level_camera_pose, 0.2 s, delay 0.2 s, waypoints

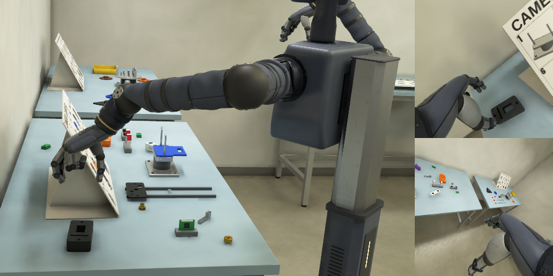R 346 197 2171, 0 100 0, -79 0 61, 96, tips 15 -12 123, 21 106 124, 4 106 125, -13 107 122, -28 104 102. L -264 473 1294, 0 100 1, 99 -1 14, 70, tips 15 -4 124, 24 -89 126, 6 -89 126, -10 -40 67, -22 -39 59. Base. Camera 1490, 2 27 96, 100 -8 0
R586549793500600500421500561096t500500500i500500500m500500500r500500500l500500500 L434618573500600501599499514070t500500500i500500500m500500500r500500500l500500500 B500500500

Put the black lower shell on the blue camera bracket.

R587549793 L434642574500600500599500512070i500501500m500501500r500500499
